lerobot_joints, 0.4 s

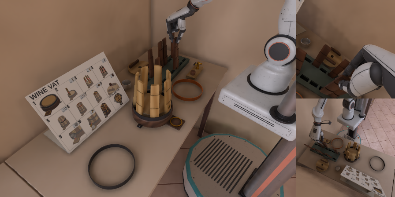R joints 5 6 124 -141 -23 138, 587 18 1008, -4 -2 -100, 97 26 -5, 0, tips 21 52 176, 23 78 178, 9 64 89, -14 60 80, -31 60 72. Torso joints 574. Camera -69 865 1533, 53 -51 -68, -69 -72 0
{"j1.pos": 4.6, "j2.pos": 6.2, "j3.pos": 124.1, "j4.pos": -141.1, "j5.pos": -22.9, "j6.pos": 137.9, "grip.pos": 0, "thumb_x.pos": 21.1, "thumb_y.pos": 51.5, "thumb_z.pos": 176.4, "index_x.pos": 22.9, "index_y.pos": 78.3, "index_z.pos": 178.4, "middle_x.pos": 9.3, "middle_y.pos": 64.2, "middle_z.pos": 89.1, "ring_x.pos": -14.4, "ring_y.pos": 60.3, "ring_z.pos": 79.7, "little_x.pos": -31.1, "little_y.pos": 59.8, "little_z.pos": 72.4, "t1.pos": 573.5}

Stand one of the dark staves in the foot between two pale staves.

{"j1.pos": 7.8, "j2.pos": -1.0, "j3.pos": 129.7, "j4.pos": -127.2, "j5.pos": -33.1, "j6.pos": 118.5, "grip.pos": 0, "thumb_x.pos": 22.8, "thumb_y.pos": 66.7, "thumb_z.pos": 171.7, "index_x.pos": 25.2, "index_y.pos": 63.1, "index_z.pos": 172.8, "middle_x.pos": 9.3, "middle_y.pos": 63.4, "middle_z.pos": 89.2, "ring_x.pos": -14.8, "ring_y.pos": 60.7, "ring_z.pos": 79.1, "little_x.pos": -30.3, "little_y.pos": 59.2, "little_z.pos": 72.7, "t1.pos": 573.5}
